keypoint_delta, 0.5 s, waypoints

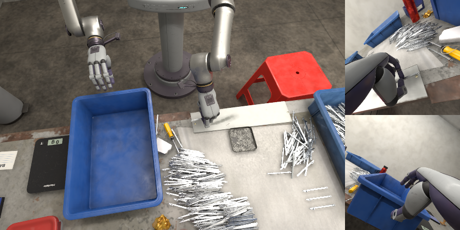R -262 633 444, 20 73 -65, 11 -67 -73, 80, tips 17 3 137, 27 99 138, 6 99 138, -16 100 134. L 118 771 349, 0 100 -1, -36 1 93, 0, tips 17 -42 112, 24 -57 114, 6 -33 87, -11 -28 77. Camera 1488, -2 90 43, 100 2 0

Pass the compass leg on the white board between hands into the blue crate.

R489491489538494517519509514t500500500i500500500m500500500r500499500 L470472502545498471545489463t500499499i500502498m500500500r500500500
